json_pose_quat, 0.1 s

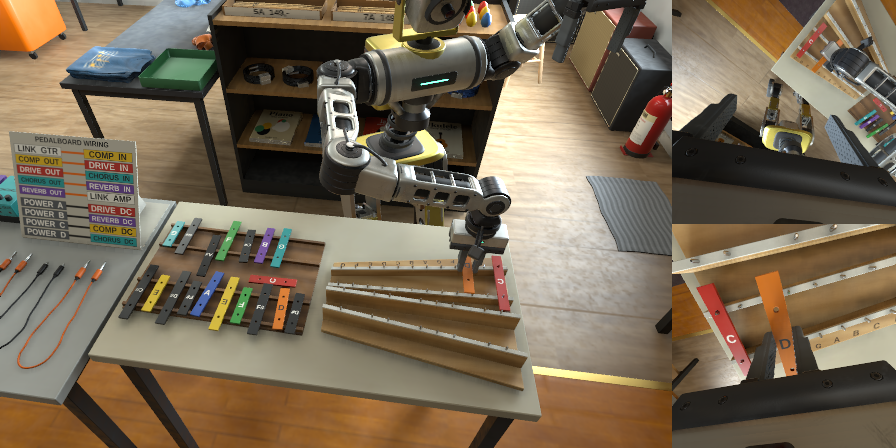R 448 -50 93, 0 0 -100, -47 -88 0, 21. L 385 122 537, 0 0 -100, 0 -100 0, 110. Base. Camera 944 -542 852, -67 24 -70, 34 94 0
{"right": {"position": [0.448, -0.050, 0.093], "rotation": [0.002, 0.970, -0.241, -0.001], "gripper": 0.021}, "left": {"position": [0.385, 0.122, 0.537], "rotation": [0.000, 1.000, 0.000, 0.000], "gripper": 0.110}, "base": [0.000, 0.000, 0.000]}

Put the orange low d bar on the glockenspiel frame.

{"right": {"position": [0.469, -0.016, 0.084], "rotation": [-0.002, 0.971, -0.238, 0.000], "gripper": 0.000}, "left": {"position": [0.384, 0.122, 0.537]}}
